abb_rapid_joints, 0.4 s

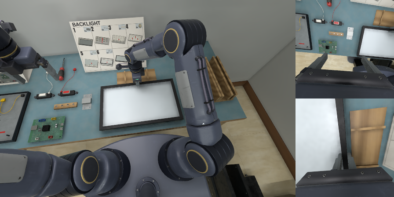R joints -22 61 -4 81 -20 49 -54, 515 -17 51, -2 0 -100, 100 -1 -2, 17. L joints 2 3 -5 94 -20 81 -4, 388 340 334, 0 0 -100, 0 -100 0, 110. Torso joints 541. Base. Head -8 62. Camera 37 -8 736, 47 -7 -88, -15 -99 0
T_ROB_R: MoveAbsJ [-22.5,60.7,-3.8,81.0,-20.3,48.7,-53.9], vmax, fine, tool0;
T_ROB_R: g_MoveTo 16.8;
T_ROB_L: MoveAbsJ [1.8,3.2,-5.0,94.2,-19.9,80.7,-3.9], vmax, fine, tool0;
T_ROB_L: g_MoveTo 110.0;
Set_torso [540.8];
Set_base [0.0,0.0,0.0];
Set_head [-8.5,61.8];

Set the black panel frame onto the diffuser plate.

T_ROB_R: MoveAbsJ [-22.3,61.1,-3.8,80.8,-20.3,48.7,-54.0], vmax, fine, tool0;
T_ROB_R: g_MoveTo 0.4;
Set_base [0.1,0.0,0.0];
